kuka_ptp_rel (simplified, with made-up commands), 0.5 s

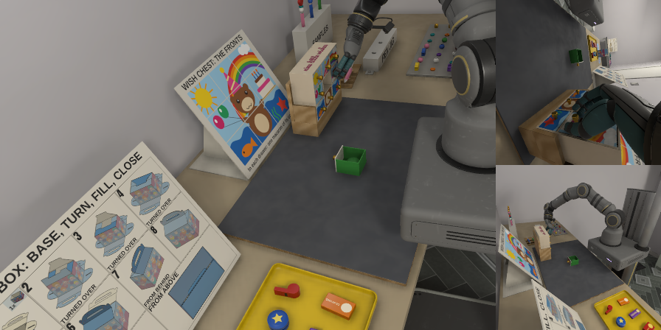R joints 65 52 9 72 -147 -83 5, 393 -322 119, 51 4 -86, -7 100 0, 23, tips 13 21 104, 18 57 105, 3 57 105. Torso joints 575. Base. Camera 118 723 677, 41 -68 -61, -91 -37 -19

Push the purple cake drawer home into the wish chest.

PTP_REL {A1 -0.17, A2 0.24, A3 -0.08, A4 -0.36, A5 0.06, A6 -0.06, A7 0.12}
GRIP(23.9)
